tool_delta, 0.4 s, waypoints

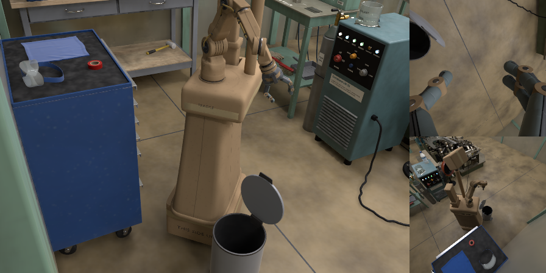R 324 699 1284, 49 87 6, 86 -50 12, 59, tips 0 -37 122, 10 36 123, -10 36 123. Camera 1711, 3 58 82, 100 -5 0

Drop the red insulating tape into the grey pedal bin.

R499509483499500502501t500500500i500500500m500500500
